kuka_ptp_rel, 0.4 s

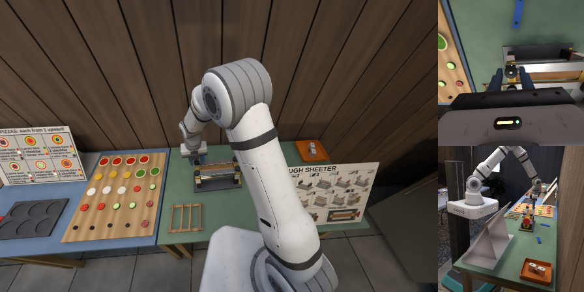R joints -45 37 107 0 36 -157, 428 364 151, 0 0 -100, 36 -93 0, 36. Torso joints 602. Base. Camera 0 166 810, 64 13 -76, 20 -98 0

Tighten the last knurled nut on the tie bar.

PTP_REL {A1 0.05, A2 -0.02, A3 0.08, A4 0.20, A5 -0.21, A6 43.73}
GRIP(0.0)
